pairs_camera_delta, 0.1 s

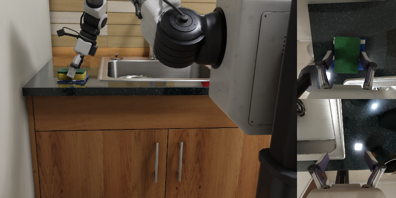R 343 -183 1325, -2 96 30, 99 -1 11, 96. L -281 -98 1202, -43 87 26, -2 -30 95, 76. Camera 469, 3 -95 -30

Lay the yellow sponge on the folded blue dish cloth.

R: position x=+0 y=+0 z=+0 rotation rx=+0.0 ry=+0.0 rz=+0.0 | L: position x=-1 y=-2 z=+0 rotation rx=-0.1 ry=+0.0 rz=-0.1
